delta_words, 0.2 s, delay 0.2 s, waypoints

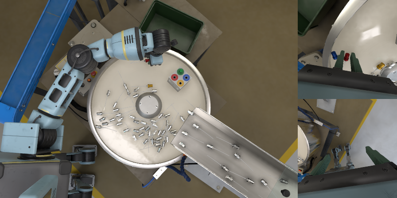R -126 759 -460, 0 100 0, -5 0 -100, 110. L 9 1026 333, -19 98 -3, 17 0 -99, 20. Base. Camera 1042, 0 99 14, 100 0 0

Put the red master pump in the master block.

L up 1 tipaway 0 close 20 B500500500
